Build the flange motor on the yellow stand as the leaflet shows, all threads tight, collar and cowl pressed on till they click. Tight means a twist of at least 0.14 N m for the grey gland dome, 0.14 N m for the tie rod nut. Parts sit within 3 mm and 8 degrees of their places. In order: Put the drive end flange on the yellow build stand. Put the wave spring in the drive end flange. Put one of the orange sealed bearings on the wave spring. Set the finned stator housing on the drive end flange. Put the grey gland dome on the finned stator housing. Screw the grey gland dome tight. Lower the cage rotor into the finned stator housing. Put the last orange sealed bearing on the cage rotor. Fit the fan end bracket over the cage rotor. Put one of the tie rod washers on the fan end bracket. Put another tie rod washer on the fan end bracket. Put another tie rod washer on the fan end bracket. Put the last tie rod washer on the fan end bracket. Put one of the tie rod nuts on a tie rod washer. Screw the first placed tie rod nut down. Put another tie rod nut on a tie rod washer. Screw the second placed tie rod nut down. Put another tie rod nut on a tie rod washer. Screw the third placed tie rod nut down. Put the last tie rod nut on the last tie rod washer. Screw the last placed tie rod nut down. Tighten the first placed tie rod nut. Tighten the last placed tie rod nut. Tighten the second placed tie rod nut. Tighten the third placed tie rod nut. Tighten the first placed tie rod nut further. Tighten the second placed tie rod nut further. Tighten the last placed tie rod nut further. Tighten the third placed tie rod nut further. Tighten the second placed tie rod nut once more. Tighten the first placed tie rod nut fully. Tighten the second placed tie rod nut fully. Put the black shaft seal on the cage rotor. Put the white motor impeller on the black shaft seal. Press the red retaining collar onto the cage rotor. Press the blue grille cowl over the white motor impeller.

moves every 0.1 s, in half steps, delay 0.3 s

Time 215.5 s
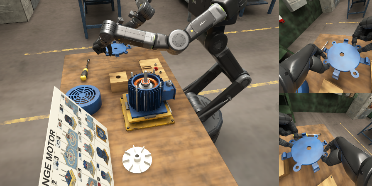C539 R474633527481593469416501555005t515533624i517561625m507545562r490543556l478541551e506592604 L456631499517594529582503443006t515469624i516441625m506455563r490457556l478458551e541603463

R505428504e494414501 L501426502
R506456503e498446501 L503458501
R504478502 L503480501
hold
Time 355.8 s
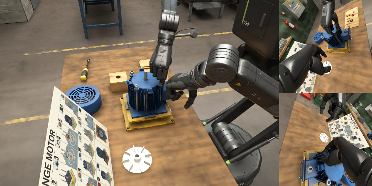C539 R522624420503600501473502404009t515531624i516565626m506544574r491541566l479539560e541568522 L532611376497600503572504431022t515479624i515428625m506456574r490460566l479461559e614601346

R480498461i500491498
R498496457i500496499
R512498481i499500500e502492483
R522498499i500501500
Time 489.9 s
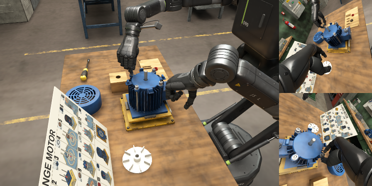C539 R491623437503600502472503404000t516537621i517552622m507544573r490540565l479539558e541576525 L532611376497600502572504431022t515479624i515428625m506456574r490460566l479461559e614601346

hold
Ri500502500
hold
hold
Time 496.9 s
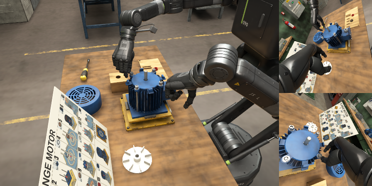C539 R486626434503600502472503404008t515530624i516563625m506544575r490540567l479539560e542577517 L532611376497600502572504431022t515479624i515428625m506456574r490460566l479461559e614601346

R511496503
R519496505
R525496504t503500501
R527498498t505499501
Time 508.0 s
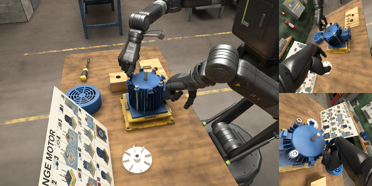C539 R489630437491599505473503404001t518536606i519559607m506545563r490543556l478541551e541578526 L532611376497600502572504431022t515479624i515428625m506456574r490460566l479461559e614601346

hold
hold
hold
R503500501500512500500t502514492i502487492
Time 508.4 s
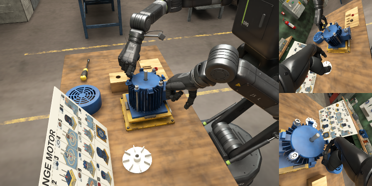C539 R489630437491599506468503405001t517536606i519559607m506545563r490543556l478541551e541577526 L532611376497600502572504431022t515479624i515428625m506456574r490460566l479461559e614601346

R503500501500522500500i502486492
R501500502500530500500e498482497
R502498503500530500500
R504500502500530500500
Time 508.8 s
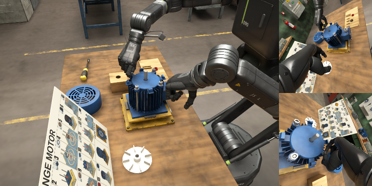C539 R489630437492599506463503407001t517536606i519559607m506545563r490543556l478541551e541577527 L532611376497600502572504431022t515479624i515428625m506456574r490460566l479461559e614601346

R504500502502530499500
R504500502502530499500
R504500502500528500500t504515491
R504500502500518500500
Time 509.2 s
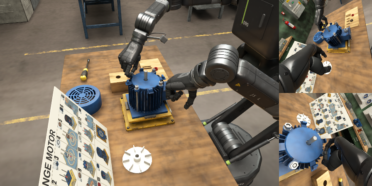C539 R489630438493599507447502416002t517535606i521559607m506545563r490543556l478541551e541574526 L532611376497600502572504431022t515479624i515428625m506456574r490460566l479461559e614601346

hold
hold
R504500502500504500500
R504500502500508500500
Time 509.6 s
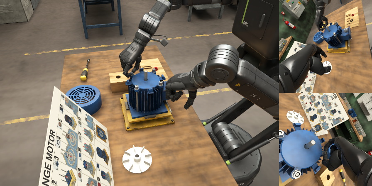C539 R489630438494599508432502427002t516535606i521559608m506545563r490543556l479541551e541573525 L532611376497600502572504431022t515479624i515428625m506456574r490460566l479461559e614601346

R504500502502510499500
R505500504502510499500
hold
hold
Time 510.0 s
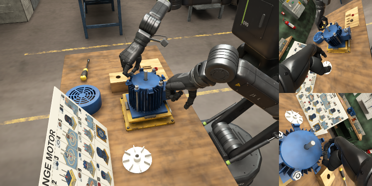C539 R489630438495599508430502428002t516535606i521559608m506545563r490543556l479541551e541573525 L532611376497600502572504431022t515479624i515428625m506456574r490460566l479461559e614601346

hold
R505500501500504500500t506515491
R505500501500508500500
R505500501500510500500
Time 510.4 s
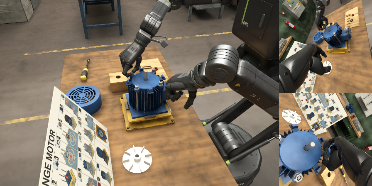C539 R489630438495599509427503432002t516535606i521560608m506545563r490543556l479541551e541573524 L532611376497600502572504431022t515479624i515428625m506456574r490460566l479461559e614601346

R504500502500510500500
hold
hold
hold
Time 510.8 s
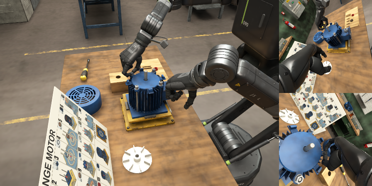C539 R489630438495599509424502435002t517535606i521559608m506545563r490543556l479541551e541573523 L532611376497600502572504431022t515479624i515428625m506456574r490460566l479461559e614601346

R505500501502504499500
R505500501502508499500
R505500501500510500500
R505500501500510500500
hold
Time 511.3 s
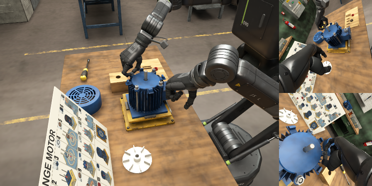C539 R489630438496599510422503438002t517535606i521560608m506545563r490543556l479541551e541573522 L532611376497600502572504431022t515479624i515428625m506456574r490460566l479461559e614601346

Rt507516491
hold
hold
R505500501499506498500
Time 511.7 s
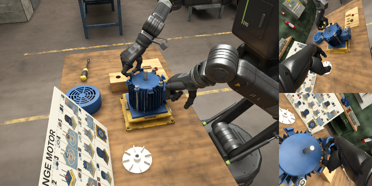C539 R489630438496599510419502442002t517535606i521560608m506545563r490543556l479541551e541573522 L532611376497600502572504431022t515479624i515428625m506456574r490460566l479461559e614601346

R505500501499510498500
R505500501500510500500
R505500501502510499500
hold
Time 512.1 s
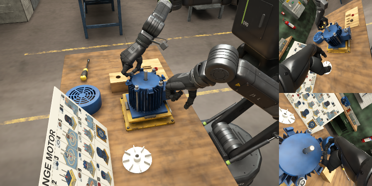C539 R489630438496599510418502443002t518535606i521560608m506545563r490543556l479541551e541573522 L532611376497600502572504431022t515479624i515428625m506456574r490460566l479461559e614601346

hold
R504500500500504500500
R506500499500508500500
R504500500500510500500
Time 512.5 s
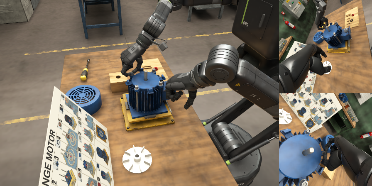C539 R489630438497599510414503448002t518536606i521560608m506545563r490543556l479541551e541573520 L532611376497600502572504431022t515479624i515428625m506456574r490460566l479461559e614601346

R504502500500510500500
Re500494493
hold
hold
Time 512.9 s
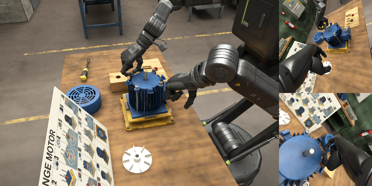C539 R489630438497599510412503452002t518535606i521560608m506545563r490543556l479541551e541573520 L532611376497600502572504431022t515479624i515428625m506456574r490460566l479461559e614601346

hold
R505500501502498499500t504508496i499491496
R505498501502494499500t500501500i500499500
R504498500500490500500t500499500i500501500
R504498500499490498500t500498500i501502500
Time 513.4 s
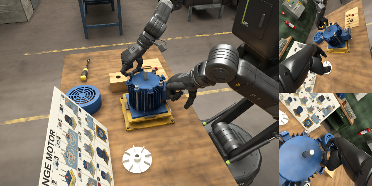C539 R489630438497599510411502454002t518535606i521560608m506545563r490543556l479541551e541572519 L532611376497600502572504431022t515479624i515428625m506456574r490460566l479461559e614601346

R503494501499492498500t501497500i501502500
R499490503500494500500t500497501i500503500
R500486504t500496501i499503500m500499503r500499502l500499501
R502486503t500497500i498503500m500500506r500500504l500498505
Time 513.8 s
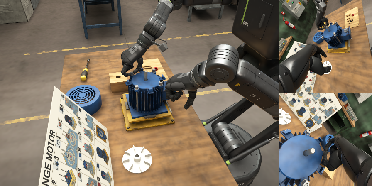C539 R490630438498599510414503449004t517534606i521562608m506545563r490543556l479541551e541572520 L532611376497600502572504431022t515479624i515428625m506456574r490460566l479461559e614601346

R504488502i497501499m500499507r500499503
Rm500500506r500498506
Ri498500500m500500505r500498505l500500502
Rr500499505l500500502
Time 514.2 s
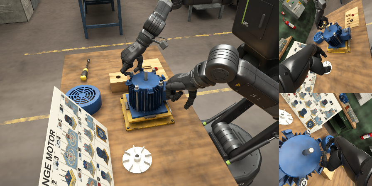C539 R489628438497599510415503447010t518530607i520565608m506544567r490542559l479540554e541571521 L532611376497600502572504431022t515479624i515428625m506456574r490460566l479461559e614601346

R501494502m500500502r500500502
R499476503r500500502l500500502
R499452503
R498442501l501500502
